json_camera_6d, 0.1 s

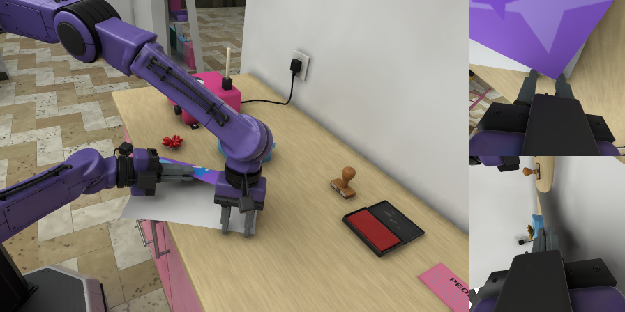R -109 40 701, 91 4 42, -21 90 37, 5. L 4 151 634, -9 87 49, 99 14 -7, 36. Camera 517, 7 -79 -60
{"right": {"position": [-0.109, 0.040, 0.701], "rotation": [0.368, 0.424, -0.828, -0.213, 0.905, 0.369], "gripper": 0.005}, "left": {"position": [0.004, 0.151, 0.634], "rotation": [0.132, -0.479, 0.868, 0.988, 0.140, -0.073], "gripper": 0.036}}

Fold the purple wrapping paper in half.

{"right": {"position": [-0.109, 0.040, 0.701], "rotation": [0.368, 0.424, -0.827, -0.213, 0.905, 0.369], "gripper": 0.000}, "left": {"position": [0.003, 0.153, 0.635], "rotation": [0.130, -0.477, 0.869, 0.987, 0.142, -0.070], "gripper": 0.036}}
